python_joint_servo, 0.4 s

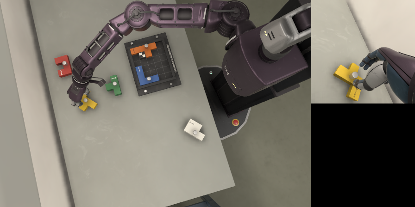R joints 86 34 -105 54 108 -38 -16, 664 -193 73, -1 0 -100, 87 50 -1, 34, tips 13 16 104, 18 62 105, 4 63 105, -7 27 57, -16 28 52. Torso joints 640. Base. Camera 465 109 1130, -7 -15 -99, -91 40 0
arm.servo_j([1.494, 0.589, -1.833, 0.947, 1.876, -0.663, -0.278])
arm.gripper.move(0.034)
arm.move_thumb(0.013, 0.016, 0.104)
arm.move_index(0.018, 0.062, 0.105)
arm.move_middle(0.004, 0.063, 0.105)
arm.move_ring(-0.007, 0.027, 0.057)
arm.move_little(-0.016, 0.028, 0.052)
torso.move(0.640)
base.move(0.000, 0.000, 0.000)

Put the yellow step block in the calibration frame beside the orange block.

arm.servo_j([1.473, 0.583, -1.832, 0.942, 1.864, -0.636, -0.277])
arm.move_index(0.018, 0.063, 0.105)
